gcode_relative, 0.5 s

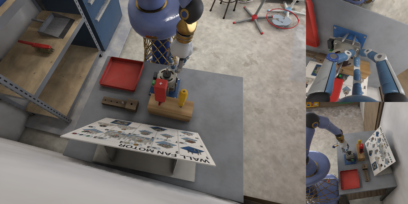R 385 192 119, 12 -7 -99, 24 97 -4, 13, tips 0 -14 147, 12 7 147, -13 7 147. Base. Camera 830 219 688, -41 -14 -90, -23 97 -5

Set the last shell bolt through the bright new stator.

G91 G1 X-1.2 Y0.9 Z8.9 A0.0 B0.0 C0.0 S13.2
